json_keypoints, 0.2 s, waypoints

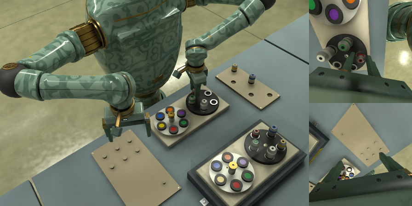R 431 -299 1042, 0 0 -100, -49 -87 0, 108. L 321 70 909, 0 0 -100, -94 34 0, 36. Camera 936 -494 1764, -58 34 -74, 58 81 -8
{"right": {"points": [431.1, -298.5, 1162.3, 462.7, -243.0, 1042.3, 399.5, -354.1, 1042.4]}, "left": {"points": [320.9, 69.6, 1028.5, 295.0, 79.1, 908.4, 347.4, 59.9, 908.6]}}

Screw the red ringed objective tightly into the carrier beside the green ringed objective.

{"right": {"points": [431.1, -298.5, 1162.4, 462.7, -243.0, 1042.4, 399.4, -354.2, 1042.4]}, "left": {"points": [321.3, 69.5, 1029.1, 298.8, 77.8, 909.0, 344.6, 60.9, 909.2]}}
